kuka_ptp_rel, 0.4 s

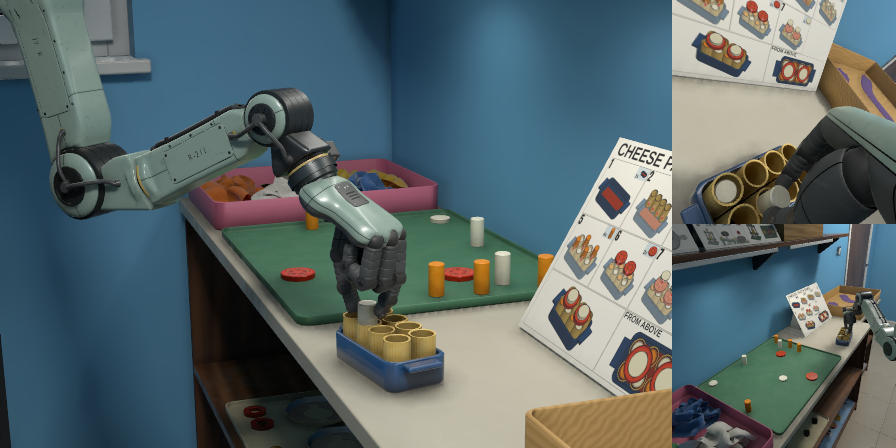R joints 74 8 107 -2 -79 3, 240 -516 90, -1 2 -100, 22 -97 -2, 10, tips 20 35 149, 21 74 150, 8 54 76, -13 52 68. Torso joints 755. Base. Camera -686 -1455 501, 66 71 -23, 73 -68 -2

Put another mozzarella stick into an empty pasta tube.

PTP_REL {A1 0.01, A2 -0.21, A3 -0.74, A4 0.00, A5 0.95, A6 0.03}
GRIP(0.0)
